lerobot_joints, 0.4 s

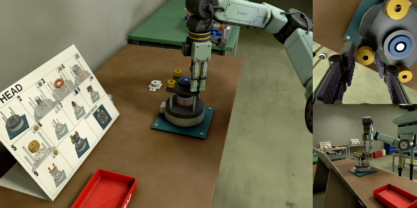R joints 76 104 -65 115 -66 106 -165, 603 -106 184, 0 0 -100, 50 -87 0, 33. Torso joints 616. Base. Camera 451 713 643, 27 -79 -55, -95 -32 -1
{"j1.pos": 76.2, "j2.pos": 104.4, "j3.pos": -64.7, "j4.pos": 114.9, "j5.pos": -65.6, "j6.pos": 105.6, "j7.pos": -164.6, "grip.pos": 28, "t1.pos": 616.3, "forward.pos": 0.0, "left.pos": 0.0, "turn_left.pos": 0.0}

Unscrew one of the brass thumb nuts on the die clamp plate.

{"j1.pos": 77.8, "j2.pos": 107.5, "j3.pos": -66.3, "j4.pos": 115.1, "j5.pos": -63.7, "j6.pos": 102.6, "j7.pos": -148.5, "grip.pos": 30, "t1.pos": 615.6, "forward.pos": -0.1, "left.pos": -0.1, "turn_left.pos": 0.0}
